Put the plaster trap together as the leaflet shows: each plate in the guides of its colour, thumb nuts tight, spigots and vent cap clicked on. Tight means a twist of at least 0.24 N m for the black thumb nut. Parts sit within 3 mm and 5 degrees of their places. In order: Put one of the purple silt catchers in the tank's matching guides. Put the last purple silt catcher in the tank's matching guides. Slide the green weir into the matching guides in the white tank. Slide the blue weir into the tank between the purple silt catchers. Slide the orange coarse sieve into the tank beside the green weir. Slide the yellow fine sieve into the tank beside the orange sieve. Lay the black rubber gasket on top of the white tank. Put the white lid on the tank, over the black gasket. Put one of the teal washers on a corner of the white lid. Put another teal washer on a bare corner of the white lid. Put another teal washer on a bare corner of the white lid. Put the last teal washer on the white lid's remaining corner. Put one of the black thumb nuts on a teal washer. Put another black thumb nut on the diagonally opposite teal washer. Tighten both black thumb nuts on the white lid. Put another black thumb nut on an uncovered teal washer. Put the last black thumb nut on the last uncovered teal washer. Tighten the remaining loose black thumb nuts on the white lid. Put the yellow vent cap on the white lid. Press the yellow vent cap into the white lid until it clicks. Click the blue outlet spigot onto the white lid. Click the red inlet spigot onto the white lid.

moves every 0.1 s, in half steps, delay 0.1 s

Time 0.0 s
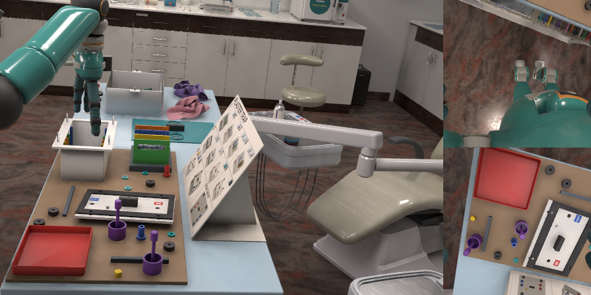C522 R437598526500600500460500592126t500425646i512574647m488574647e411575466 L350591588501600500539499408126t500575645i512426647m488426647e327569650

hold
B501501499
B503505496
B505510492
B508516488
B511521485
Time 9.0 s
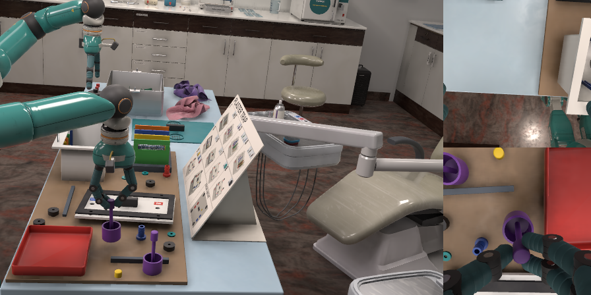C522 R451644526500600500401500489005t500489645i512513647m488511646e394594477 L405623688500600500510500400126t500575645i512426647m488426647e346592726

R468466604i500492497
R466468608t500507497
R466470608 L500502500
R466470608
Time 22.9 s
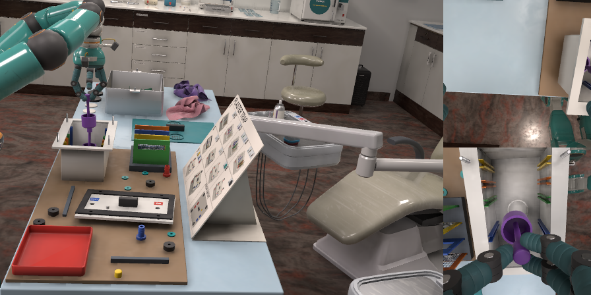C522 R413621638500600500401500489004t500489645i512511646m488511646e404574565 L405624688500600500510500400126t500575645i512426647m488426647e346592726

hold
R502504500500500502500
R504522496502500508500
R504544494503500514500
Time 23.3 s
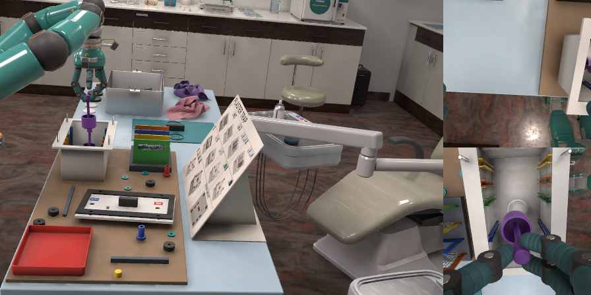C522 R413623638498600500401498489004t500489645i512511646m488511646e406575564 L405624688500600500510500401126t500575645i512426647m488426647e346592726

R504566496503500512500t500510496i500490496m500491496
R500580498
R498586500
R498580500
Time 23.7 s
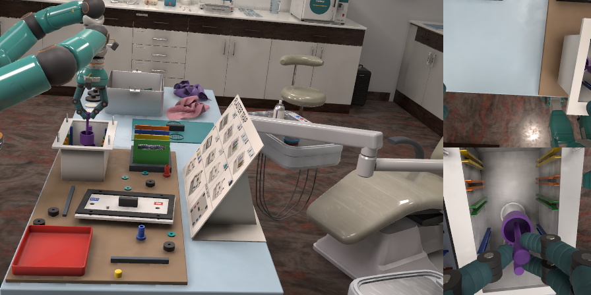C522 R413637637492600502401493489004t500489645i512511646m488511646e410582563 L405624688500600500510500401126t500575645i512426647m488426647e346592726

R500560500
R500540500
R500530500
R500526500
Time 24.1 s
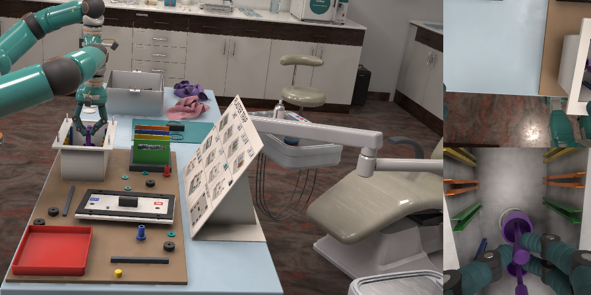C522 R413650638493600502401493489004t500489645i512511646m488511646e413588562 L405624688500600500510500401126t500575645i512426647m488426647e346592726

R500516500
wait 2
Rt500508497i500492497m500494498
Rt500503499i500497499m500498499
Rt500499500i500501500m500501500
Rt500498500i500502500m500502500
Rt500497500i500503500m500503500
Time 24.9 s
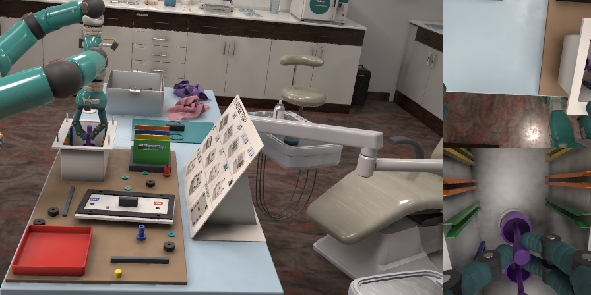C522 R413652638493600502401493489007t500488645i512512647m488512646e413589562 L405624688500600500510500401126t500575645i512426647m488426647e346592726

Rt500496500i500504500m500504500
Rt500492500i500508500m500508500
hold
Ri500504500m500504500
